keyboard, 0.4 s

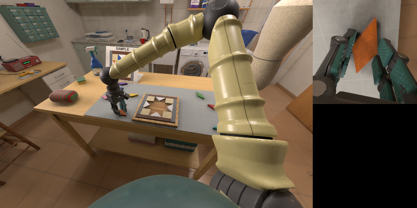R -226 462 465, -1 100 -1, -55 -1 -83, 36. Base. Head -22 41. Camera 1361, 0 66 75, 100 0 0

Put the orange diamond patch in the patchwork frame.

> d22 r42 w8 x5
